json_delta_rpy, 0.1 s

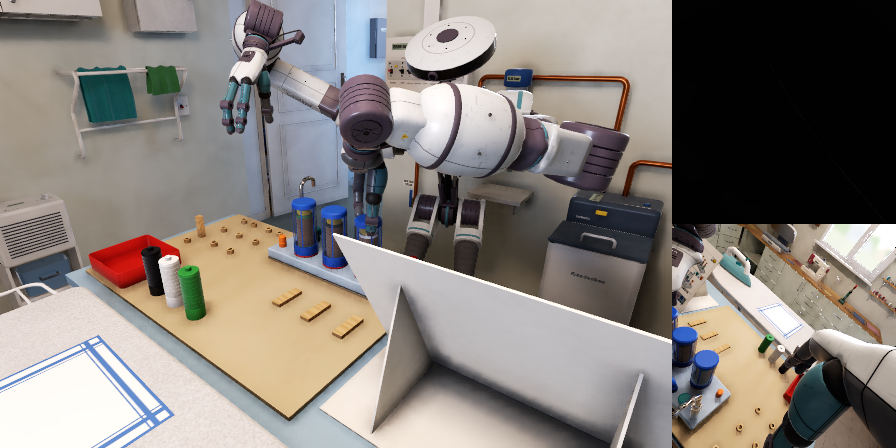R 576 -387 328, 0 0 -100, 100 0 0, 119, tips 21 -13 152, 30 130 154, 6 130 155. L 711 -48 172, 0 -1 -100, 91 41 0, 66, tips 22 -15 153, 30 -101 155, 6 -101 155. Base. Camera 1444 192 479, -85 -36 -38, -38 92 -2

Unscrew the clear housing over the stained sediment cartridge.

{"left": {"position": {"x": -0.7, "y": -0.1, "z": -4.1}, "rotation": {"roll": 0.1, "pitch": 0.2, "yaw": -2.2}}}
